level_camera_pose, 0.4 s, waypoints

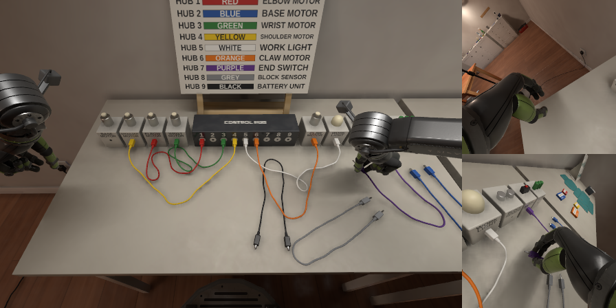R 367 502 344, -1 100 4, 96 0 26, 6, tips 15 36 124, 24 58 125, 7 57 125, -10 41 58, -21 40 53. L -427 405 287, 1 100 3, 100 -1 -1, 23, tips 15 -28 124, 23 -65 125, 6 -66 125, -10 -40 66, -22 -40 59. Base. Head 0 52. Camera 550, 0 79 62, 100 0 0
R592625336499600504596500526006t500500500i500500500m500500500r500500500l500500500 L393601322501600503600499499023t500500500i500500500m500500500r500500500l500500500 B500500500 E500500

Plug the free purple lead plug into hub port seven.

R588602336498600505597500524000t503522491i497488496m499490495r499502498l500500499 L393601322501600503600500499023t500501500
